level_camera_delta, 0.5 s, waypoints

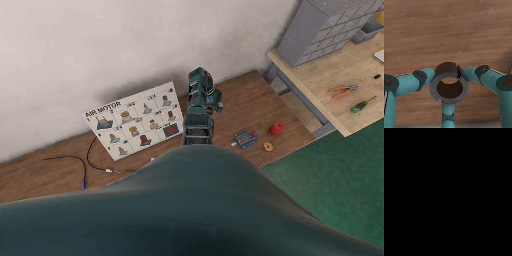R 94 753 482, 0 100 0, -98 0 18, 43, tips 0 -29 152, 27 15 152, -26 15 152. Base. Camera 854, 0 90 44, 100 0 0

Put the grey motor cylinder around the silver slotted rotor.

R500412501500500500485t500522490i474485487m525485486 B500500500
